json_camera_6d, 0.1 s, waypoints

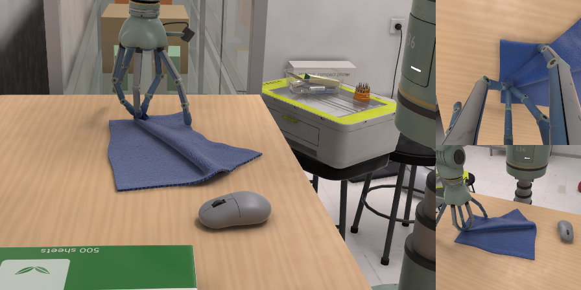R -160 -71 1303, -9 92 38, -64 24 -73, 3, tips 0 -6 192, 103 -33 189, 5 7 192, -5 7 191, -116 -38 184. Camera 470, 4 -92 -38
{"arm": {"position": [-0.160, -0.071, 1.303], "rotation": [0.762, 0.310, -0.568, -0.641, 0.239, -0.730], "gripper": 0.003, "thumb": [0.000, -0.006, 0.192], "index": [0.103, -0.033, 0.189], "middle": [0.005, 0.007, 0.192], "ring": [-0.005, 0.007, 0.191], "little": [-0.116, -0.038, 0.184]}}

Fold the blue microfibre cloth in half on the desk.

{"arm": {"position": [-0.160, -0.071, 1.303], "rotation": [0.762, 0.311, -0.568, -0.641, 0.238, -0.730], "gripper": 0.000, "thumb": [0.000, -0.005, 0.189], "index": [0.120, -0.038, 0.180], "middle": [0.004, 0.006, 0.189], "ring": [-0.005, 0.007, 0.189], "little": [-0.126, -0.041, 0.176]}}
